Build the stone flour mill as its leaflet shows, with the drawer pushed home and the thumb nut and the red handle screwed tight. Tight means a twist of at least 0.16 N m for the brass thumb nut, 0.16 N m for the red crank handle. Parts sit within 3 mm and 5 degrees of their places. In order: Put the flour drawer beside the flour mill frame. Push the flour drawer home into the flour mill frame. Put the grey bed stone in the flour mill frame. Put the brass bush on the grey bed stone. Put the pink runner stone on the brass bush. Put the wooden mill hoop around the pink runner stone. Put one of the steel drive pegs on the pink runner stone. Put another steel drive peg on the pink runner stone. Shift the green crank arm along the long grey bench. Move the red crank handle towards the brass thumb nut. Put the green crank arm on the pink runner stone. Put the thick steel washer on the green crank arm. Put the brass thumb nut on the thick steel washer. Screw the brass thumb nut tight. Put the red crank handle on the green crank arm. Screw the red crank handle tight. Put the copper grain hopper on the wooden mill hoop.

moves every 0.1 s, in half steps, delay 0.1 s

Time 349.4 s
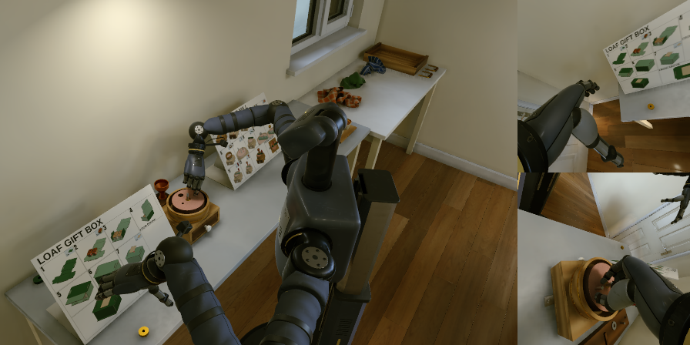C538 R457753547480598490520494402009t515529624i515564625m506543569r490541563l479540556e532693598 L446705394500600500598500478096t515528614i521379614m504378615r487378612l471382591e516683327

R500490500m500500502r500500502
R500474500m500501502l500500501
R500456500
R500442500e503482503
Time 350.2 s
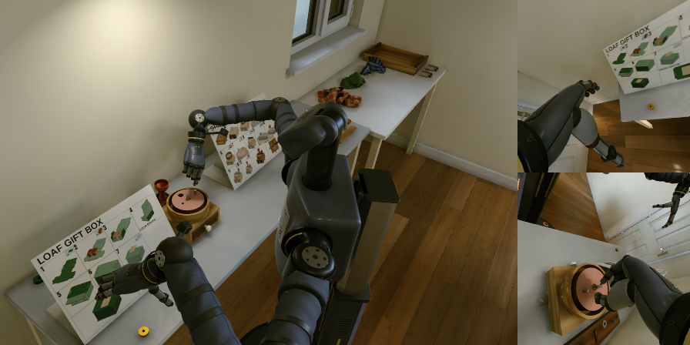C538 R458738547480598490520495402010t515529624i515565625m507544574r490540566l478539559e533690598 L446705394500600500598500478096t515528614i521379614m504378615r487378612l471382591e516683327

hold
hold
R500500500
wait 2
R475500494500508500500t500499500
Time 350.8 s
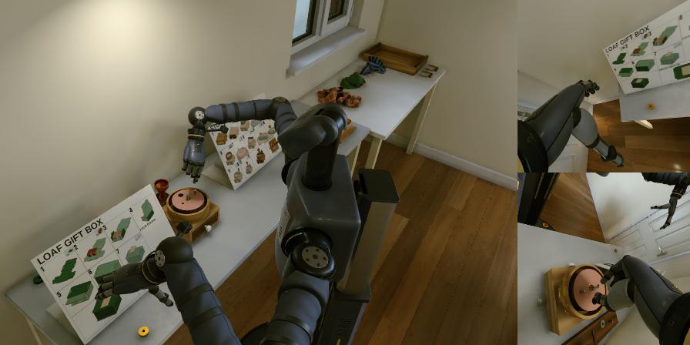C538 R458737547480598490520495402010t515529624i515565625m507544574r490540566l479539560e533690598 L446705394500600500598500478096t515528614i521379614m504378615r487378612l471382591e516683327

R445500487500518500500
R416500481502528501500
R393500474503534503500
R380500469503540503500
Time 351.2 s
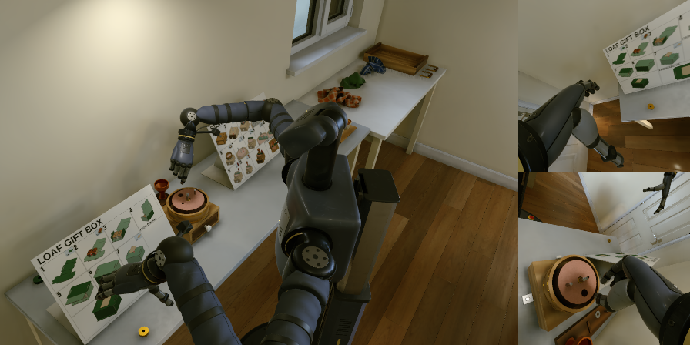C538 R444738544479598494505495400011t515529624i515565625m507544574r490540566l479539560e525691597 L446705394500600500598500478096t515528614i521379614m504378615r487378612l471382591e516683327

R374504468503542503500e413500463
R377522471503544503500e416496460
R385546471503544503500
R399572475504540501500
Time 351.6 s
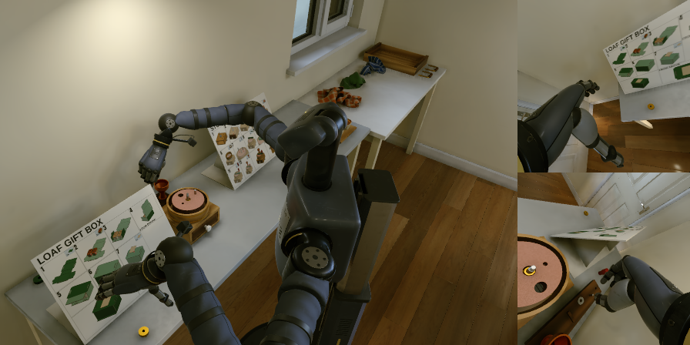C538 R418741538478597503475497403011t515529624i515565625m507544574r490540566l479539560e507691589 L446705394500600500598500478096t515528614i521379614m504378615r487378612l471382591e516683327

R412590479504536501500
R427598484503534503500
R440594486503530503500
R457572489503522503500
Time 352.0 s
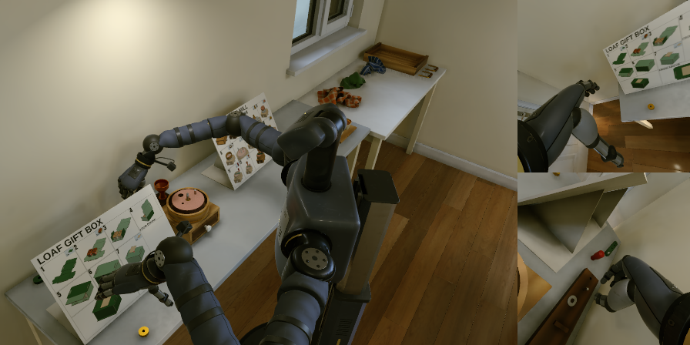C538 R399762534480597511449499414011t515529624i515565625m507544574r490540566l479539560e491699577 L446705394500600500598500478096t515528614i521379614m504378615r487378612l471382591e515684327

R473548494501514502500
R486524498
hold
hold
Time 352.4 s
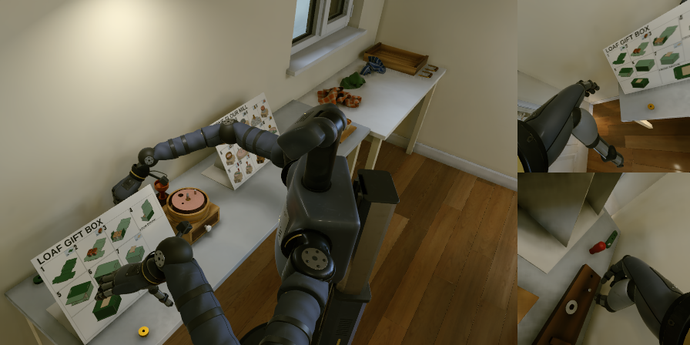C538 R395768533480597513444499417011t515529624i515565625m507544574r490540566l479539560e488702573 L446705394500600500598500478096t515528614i521379614m504378615r487378612l471382591e515684327

hold
hold
R501516502502500501500
R501532504
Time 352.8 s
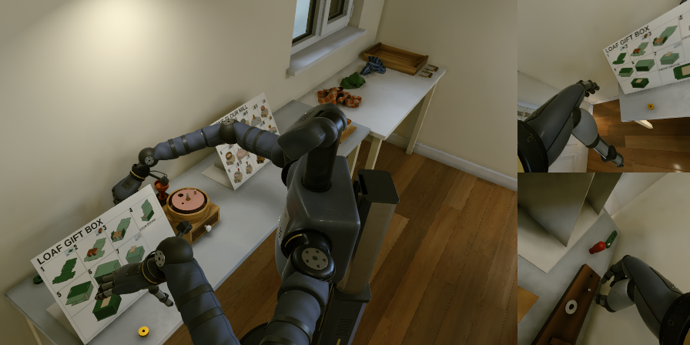C538 R395768533480597513444499417011t515529624i515565625m507544574r490540566l479539560e489702573 L446705394500600500598500478096t515528614i521379614m504378615r487378612l471382591e515684327

R501540502
R499536502
R500532500
R502524499
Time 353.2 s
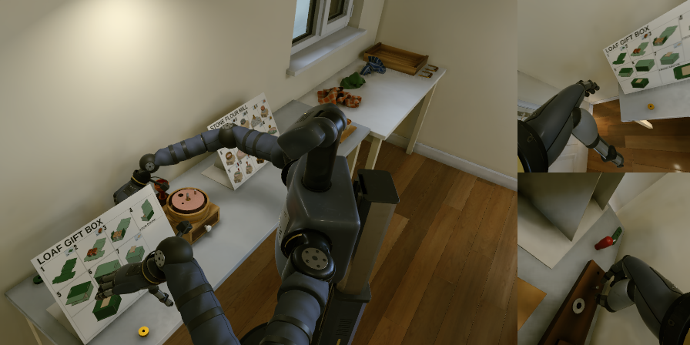C538 R395776534480597514444500417011t515528624i515565625m507544574r490540566l479539560e488706572 L446705394500600500598500478096t515528614i521379614m504378615r487378612l471382591e515684327

R502512501
hold
hold
R500500500t500504500i500496500
Ri501495500
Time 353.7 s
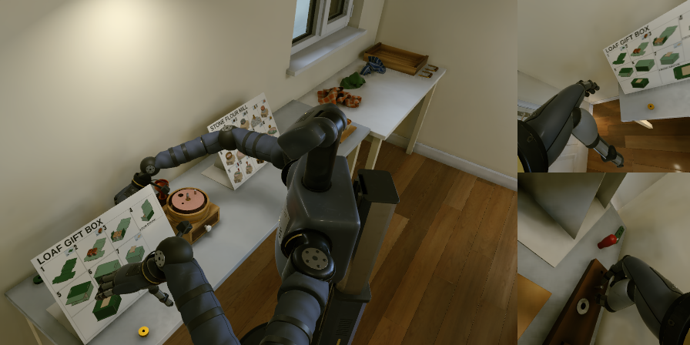C538 R395779533480597514444500417011t515529624i515565625m507544574r490540566l479539560e488708571 L446705394500600500598500478096t515528614i521379614m504378615r487378612l471382591e515684327

Rt500504500i501495500
Rt500504500i501495500
Rt500504500i500495500
Rt500504500i500495500
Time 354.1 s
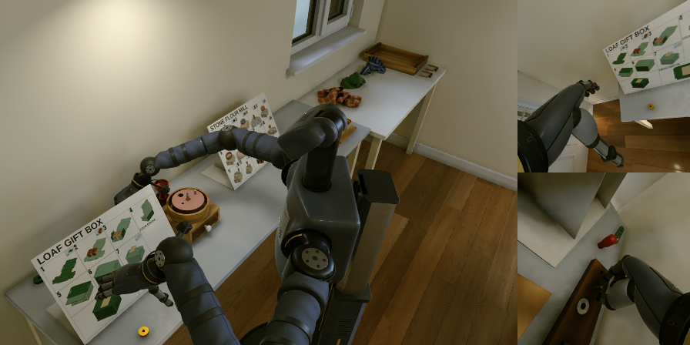C538 R395779533480597514444500417004t515533624i516559626m507544574r490540566l479539560e488708571 L446705394500600500598500478096t515528614i521379614m504378615r487378612l471382591e515684327

Rt499504500i500495500
Rt499504500
Rt500503499i501495498l500500499
Rt501507497i501491496m500500497r500500497l500500498
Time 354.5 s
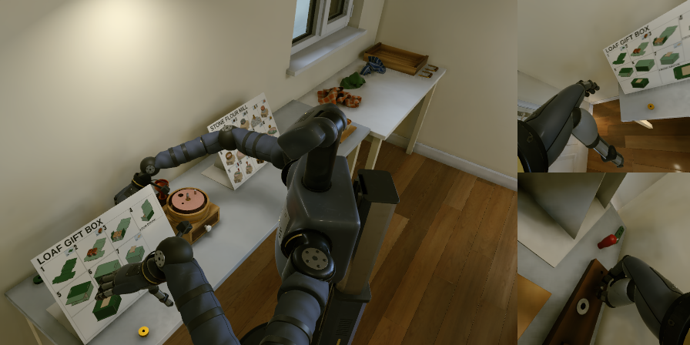C538 R395779533480597514444500417000t515536625i516556626m507544574r490540566l479539560e488708571 L446705394500600500598500478096t515528614i521379614m504378615r487378612l471382591e515684327

Ri502491496l501500497
Rt501510497i501491497m500500497r500500497
Rm500500497r500500497l501501497
Ri501490497m500500497r500500497
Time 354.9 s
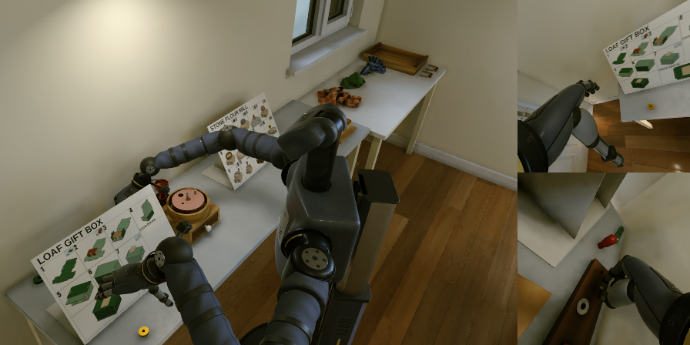C538 R395779533480597514444500417000t515537624i516554625m507544571r490540563l479539557e488708571 L446705394500600500598500478096t515528614i521379614m504378615r487378612l471382591e515684327

Ri502489497m500500497r500500497l500500498
R500498500t501509497i502489496m500500497r500500497l500500498
R500488500m500500497l500500498
R500474500i502489496m500500497r500501497l500501498
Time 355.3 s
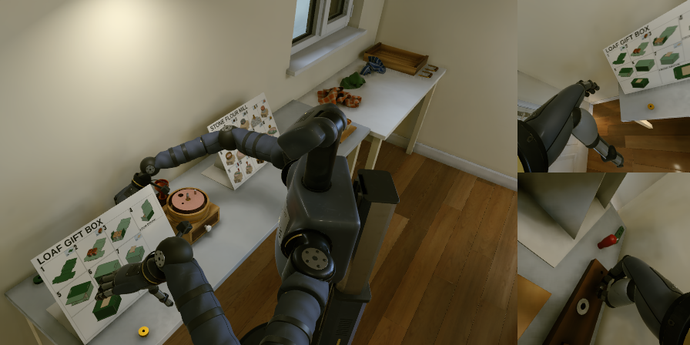C538 R395779533480597514444500417000t515537624i516555626m507544567r490540560l479539554e488708571 L446705394500600500598500478096t515528614i521379614m504378615r487378612l471382591e515684327

R500464500t502510497m500500497l500501498
R502458501t502511497m500501498
R504444499500498500500i502489496m500501498r499501499l500501499e504466514
R508430500501494498500i502488496
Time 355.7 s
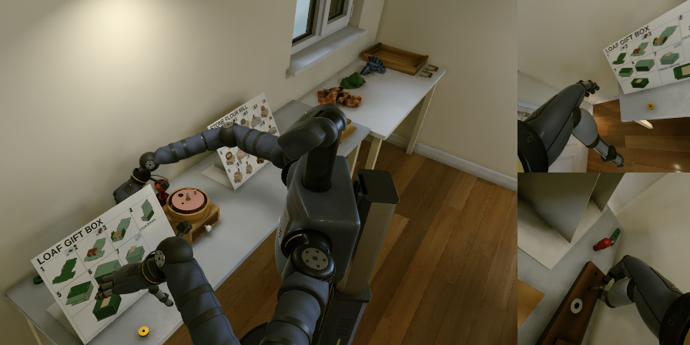C538 R395771533480597514444500417000t515537624i517554626m507545564r491541557l479541552e489703574 L446705394500600500598500478096t515528614i521379614m504378615r487378612l471382591e515684327

R519414500501488498500r499501499l500501499
R532402499500480500500r500502499
R539394502500474500500t502511496i501488495
R544390501500470500500e522460523
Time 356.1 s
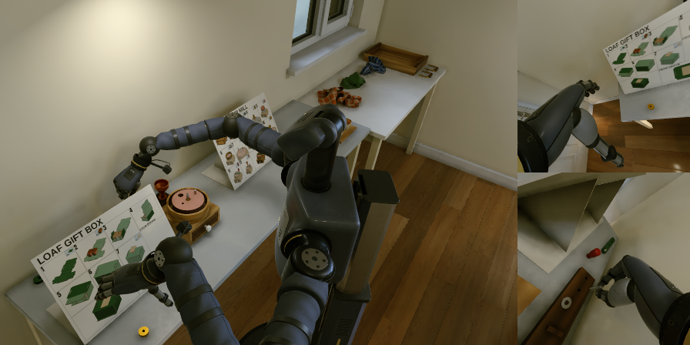C538 R399755533479597512451500413000t515537624i517554626m507545563r490542556l478542551e492697578 L446705394500600500598500478096t515528614i521379614m504378615r487378612l471382591e515684327

R554392500499468498500e528458525
R565400499499466498500e535466528
R584418500501464498500e544478532
R600438501500464500500e552482535
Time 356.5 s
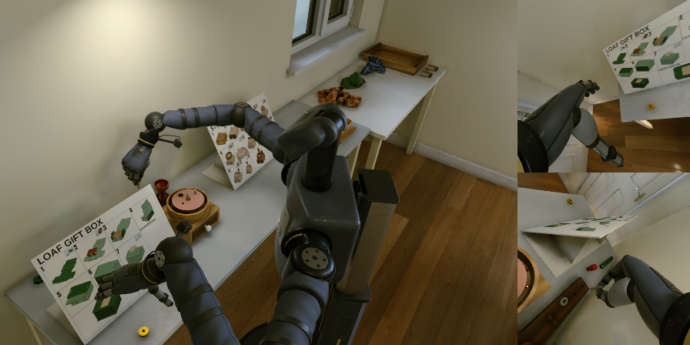C538 R412730533476597506475500403000t516537624i516554626m507545563r490543556l478542551e501688585 L446705393500600500598500478096t515528614i521379614m504378615r487378612l471382591e516683327

R612466503501466498500
R616494502499468498500
R609530500499468498500
R592560499499468498500
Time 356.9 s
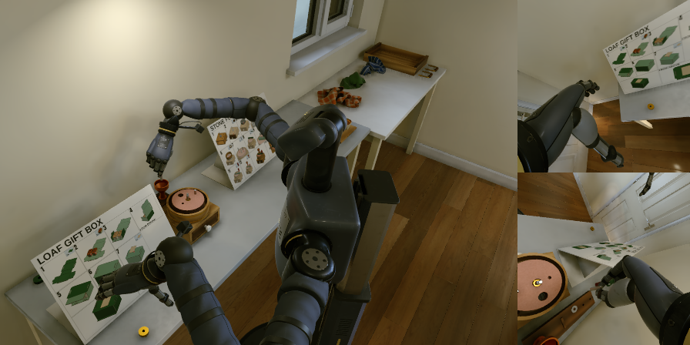C538 R436724533475597501499501400000t516537624i516554626m507545563r490543556l478542551e515688593 L446705394500600500598500478096t515528614i521379614m504378615r487378612l471382591e515684327

R563582500499474498500
R533586502501480498500e517514507
R515572500501488498500
R504548499500492500500
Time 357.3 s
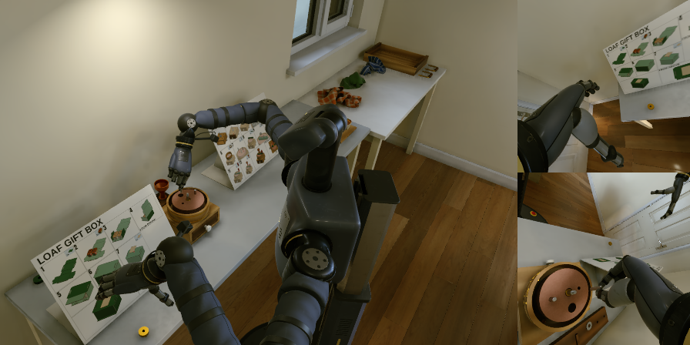C538 R447739533476597497516501401000t516537624i516554626m507545563r490543556l478542551e520692595 L446705394500600500598500478096t515528614i521379614m504378615r487378612l471382591e515684327

R502526499
hold
hold
hold
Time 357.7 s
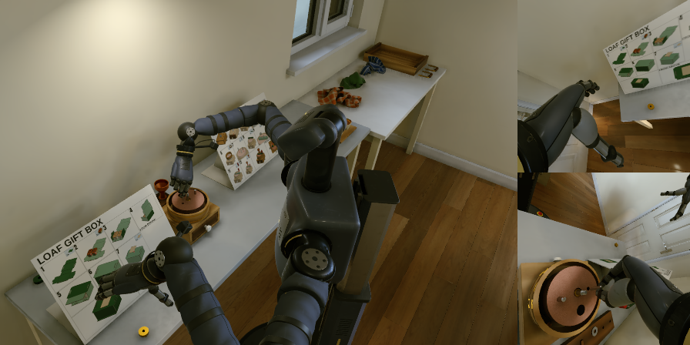C538 R448746533476597496519501402000t516537624i516554626m507545563r490543556l478542551e520693595 L446705394500600500598500478096t515528614i521379614m504378615r487378612l471382591e515684327

hold
R498506501495500496500
R498514501489500495500
R498516501
R500514500496500499500
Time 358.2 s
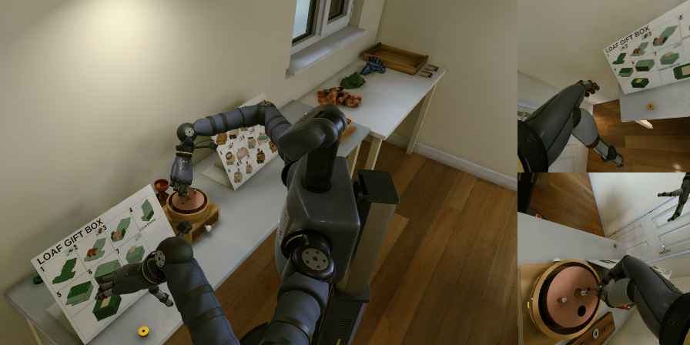C538 R448747533478597491519496402000t516537624i516554626m507545563r490543556l478542551e520694595 L446705394500600500598500478096t515528614i521379614m504378615r487378612l471382591e515684327

R500512500
R500512500
R500508500
hold
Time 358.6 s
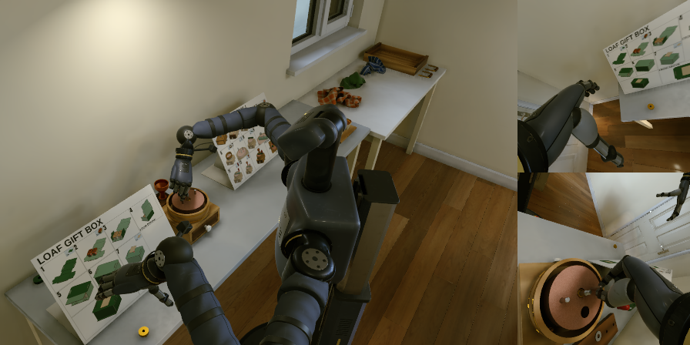C538 R448750532478597491519495402000t516537624i516554626m507545563r490543556l478542551e520695595 L446705394500600500598500478096t515528614i521379614m504378615r487378612l471382591e515684327

hold
hold
R502510499
R502520501
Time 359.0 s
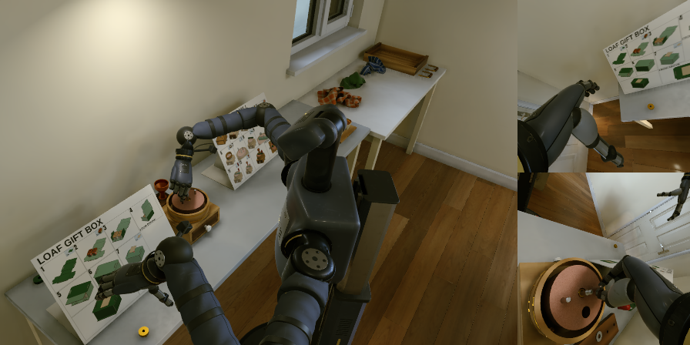C538 R448750533478597491519495402000t516537624i516554626m507545563r490543556l478542551e520695595 L446705394500600500598500478096t515528614i521379614m504378615r487378612l471382591e515684327

R500518500
hold
hold
hold
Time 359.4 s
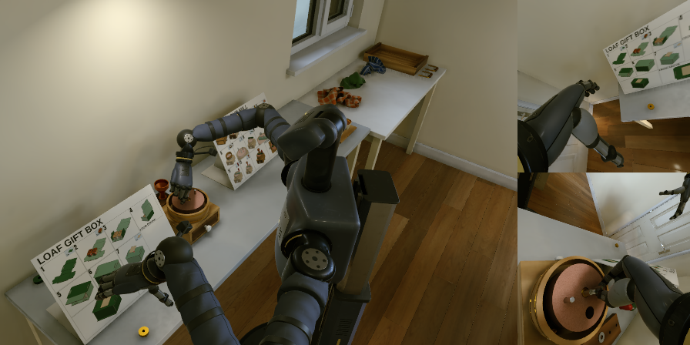C538 R448753532478597491519495402000t516537624i516554626m507545563r490543556l478542551e519696594 L446705394500600500598500478096t515528614i521379614m504378615r487378612l471382591e515684327

Rt501506498i501494498
Rt500501500i500499500
Rt500499500i500502500
Rt500497500i500502500
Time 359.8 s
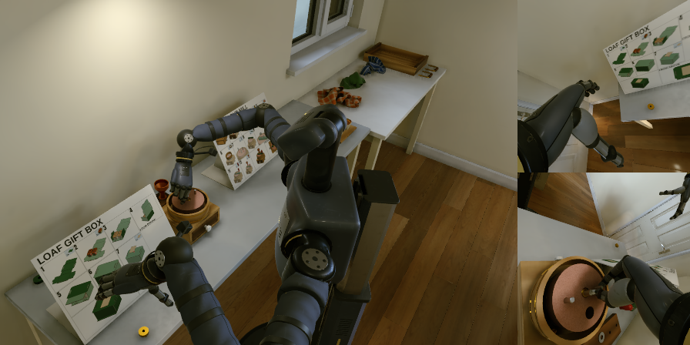C538 R448753532478597491519495402000t516537624i516555626m507545563r490543556l478542551e519696594 L446705394500600500598500478096t515528614i521379614m504378615r487378612l471382591e515684327

Rt500496500i499503500
Rt500492500i499509500m500500502r500499502l500499501
Rt500495500m500497504r500496504l501498505
Ri500506499m500500505r500499505l500499504
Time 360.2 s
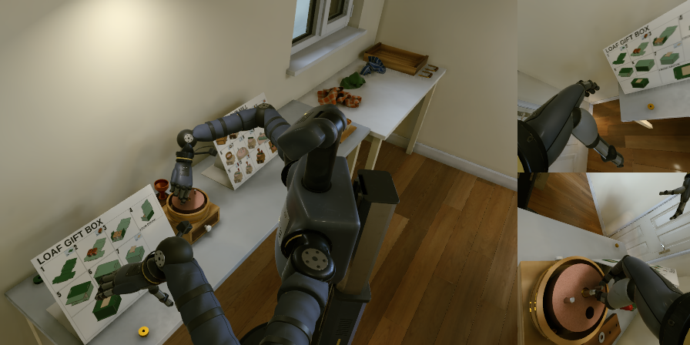C538 R448753532478597491519495402005t515532624i516559626m507545563r490543556l478542551e519696594 L446705394500600500598500478096t515528614i521379614m504378615r487378612l471382591e515684327

Ri500502500m500498506r500499503l501498504
Rm499500507r500501505l500499504
R500490500l501499504
R500472500m500501504
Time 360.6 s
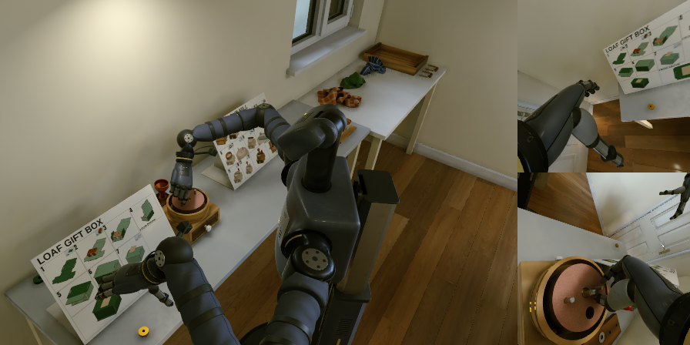C538 R448753532478597491519495402010t515529624i515565626m506543571r490541563l478539557e519696594 L446705394500600500598500478096t515528614i521379614m504378615r487378612l471382591e515684327

R500454500r500500502
R500442500l500500501
R500444500r500499501
R500452500r500499501
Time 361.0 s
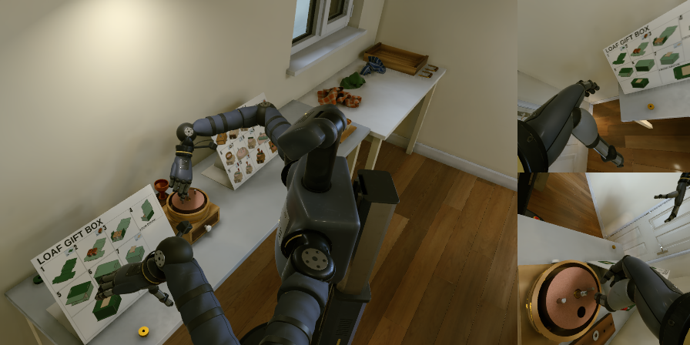C538 R448743532478597491519495402010t515529624i515565626m507544574r490541565l479539559e520693595 L446705394500600500598500478096t515528614i521379614m504378615r487378612l471382591e515684327

R500468500
R500484500
hold
hold
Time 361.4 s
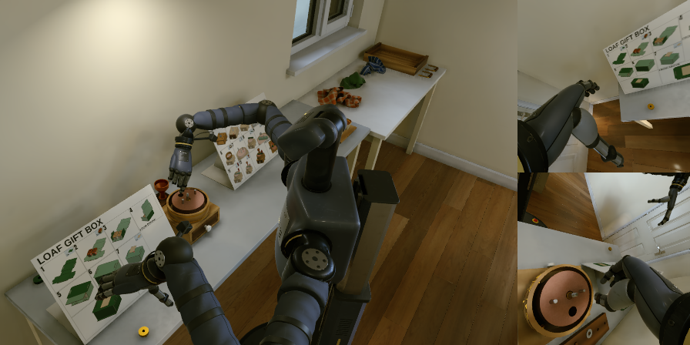C538 R448737532478597491519495402010t515529624i515565626m507544574r490540566l479539560e520692595 L446705394500600500598500478096t515528614i521379614m504378615r487378612l471382591e515684327

hold
hold
R503484503501520496500t500499500i500501499
R505468504503540490500
R507452504504556489500e532478512
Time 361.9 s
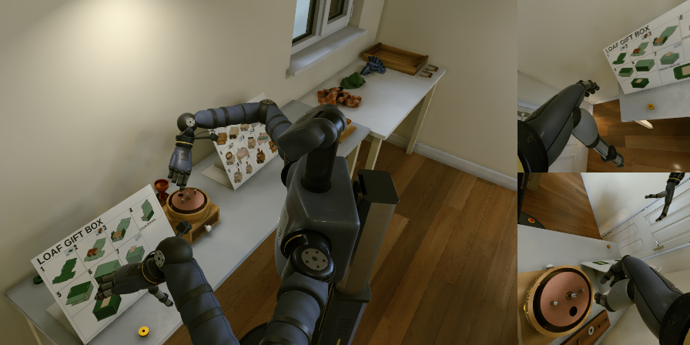C538 R448735533480598493509495401011t515529624i516565625m507544574r490540566l479539560e521692595 L446705394500600500598500478096t515528614i521379614m504378615r487378612l471382591e515684327

R509446505502566486500e535478509
R509444505500570485500e533480508
R508446507498572485500
R506444508496572486500
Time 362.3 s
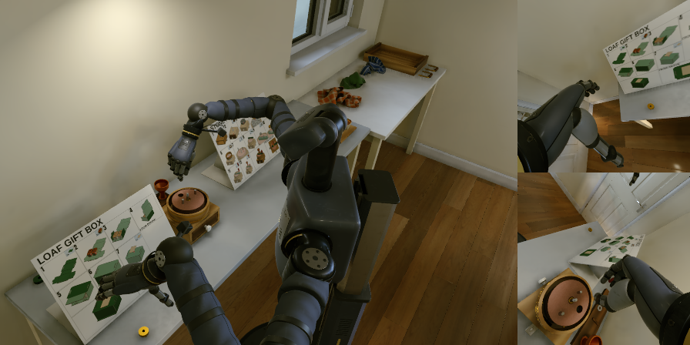C538 R450723535490599503456498410012t515528624i516566625m507544574r490540566l479539560e529687597 L446705394500600500598500478096t515528614i521379614m504378615r487378612l471382591e515684327

R508446507494568486500
R508454507493556488500
R505466504494542492500
R501482502497524497500
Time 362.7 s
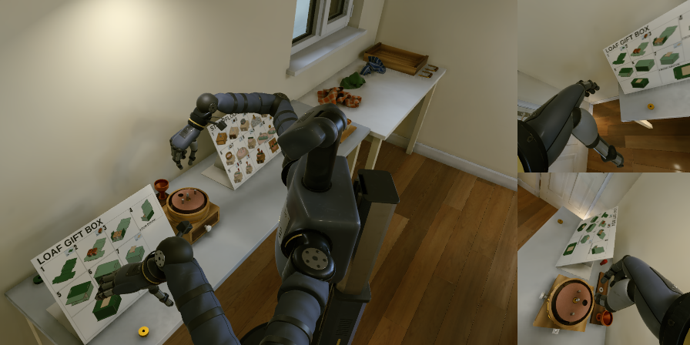C538 R452713536499600500423500436012t515528624i516566625m507544574r490540566l479539560e531685598 L446705394500600500598500478096t515528614i521379614m504378615r487378612l471382591e515684327

hold
hold
hold
hold
B498500497
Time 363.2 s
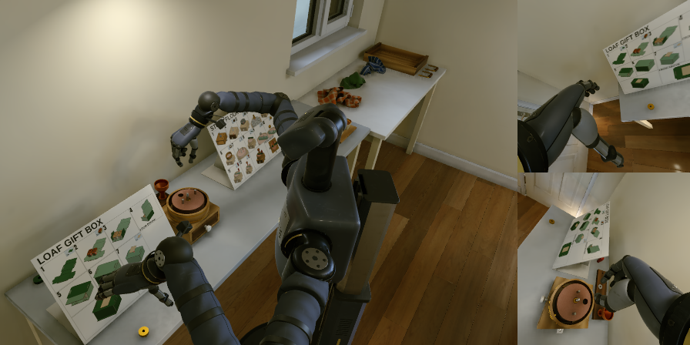C538 R452712536500600500421500439012t515528624i516566625m507544574r490540566l479539560e532685598 L446705394500600500598500478096t515528614i521379614m504378615r487378612l471382591e515684327

B493500487
B486500472
B479501457
R507498504 L505496504 B473501444
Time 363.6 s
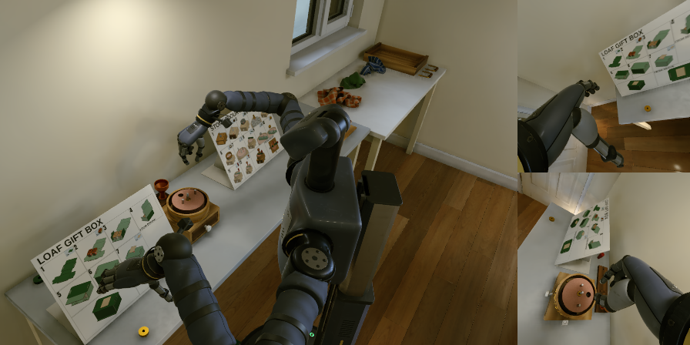C538 R459713541500600500418500443012t515528624i516566625m507544574r490540566l479539560e540685599 L446705399500600500596500473096t515528614i521379614m504378615r487378612l471382591e513684329

R507498504 L505496506 B468502435
B465502429
B463503426
L501500498 B463503426
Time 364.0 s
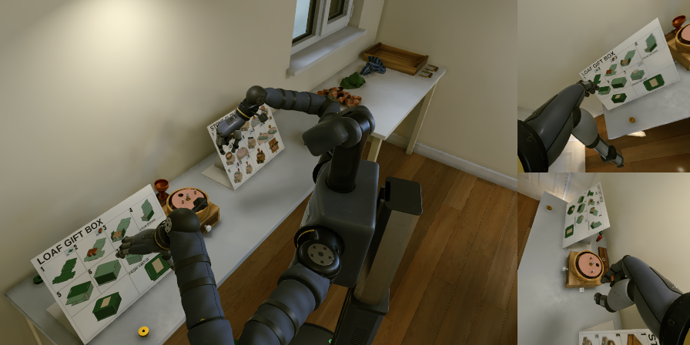C538 R497712561500600500407500463012t515528624i516566625m507544574r490540566l479539560e591685598 L452705425500600500588500452096t515528614i521379614m504378615r487378612l471382591e499684342

B464502430
B467502437
B472502444
B478501455
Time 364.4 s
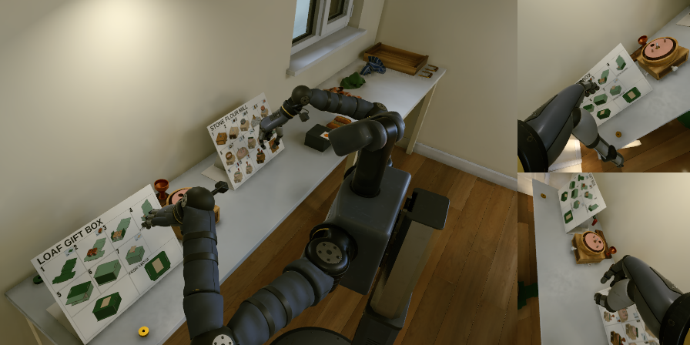C538 R529712569500600500402500480012t515528624i516566625m507544574r490540566l479539560e622685590 L461705444500600500578500437096t515528614i521379614m504378615r487378612l471382591e493684352

L496502499 B484501471
B492500485
R492500498 L495502496 B501500493
B513500494
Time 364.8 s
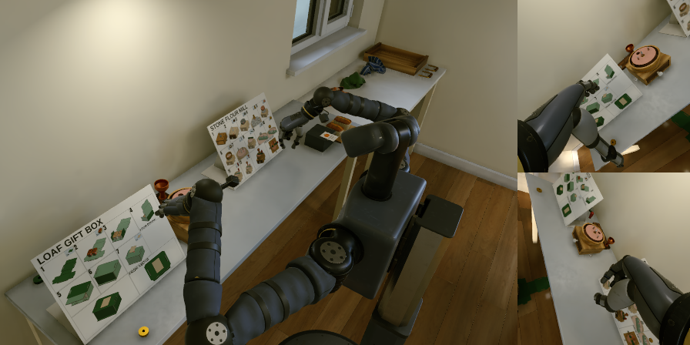C538 R542712570499600500401499487012t515528624i516566625m507544574r490540566l479539560e642685583 L465704451499600500573501432096t515528614i521379614m504378615r487378612l471382591e490684358

B526500488
B538500481
B548499475
R498504506 B556499471
